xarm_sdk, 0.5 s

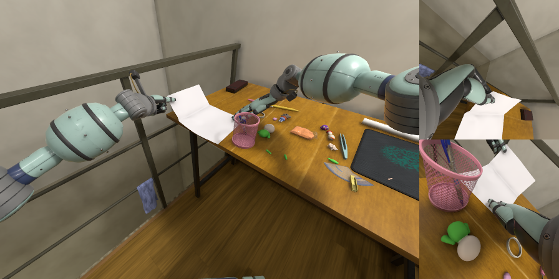R 695 -226 741, -4 -10 -99, 43 90 -11, 29, tips 55 104 74, 27 143 97, 5 153 102, -17 145 98. L 739 122 836, 68 -71 -19, -53 -66 53, 0, tips 14 -38 126, 17 -52 126, 6 -44 70, -10 -40 63. Camera 131 -3 1124, 78 -3 -62, -4 -100 0
right.set_servo_cartesian([695.2, -226.4, 740.8, -173.9, 0.6, 154.7])
right.set_gripper_position(260)
right.move_thumb(55.2, 104.0, 74.0)
right.move_index(26.7, 143.3, 96.8)
right.move_middle(4.5, 153.3, 102.1)
right.move_ring(-17.4, 144.8, 97.6)
left.set_servo_cartesian([739.4, 121.6, 836.4, 109.8, -55.5, 27.6])
left.set_gripper_position(0)
left.move_thumb(14.2, -38.4, 125.7)
left.move_index(16.6, -51.5, 125.6)
left.move_middle(6.2, -44.0, 69.9)
left.move_ring(-10.2, -40.5, 62.8)

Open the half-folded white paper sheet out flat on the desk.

right.set_servo_cartesian([693.7, -228.9, 734.2, -171.9, 0.2, 154.7])
right.set_gripper_position(128)
right.move_thumb(56.1, 103.6, 74.0)
right.move_index(26.9, 143.0, 97.1)
right.move_middle(3.5, 144.3, 110.1)
right.move_ring(-17.3, 143.9, 98.4)
left.set_servo_cartesian([718.9, 95.3, 854.4, 137.5, -72.6, 2.2])
left.move_thumb(15.1, -44.8, 124.5)
left.move_index(17.1, -46.7, 124.7)
left.move_middle(6.2, -43.9, 70.6)
left.move_ring(-10.2, -40.4, 63.2)
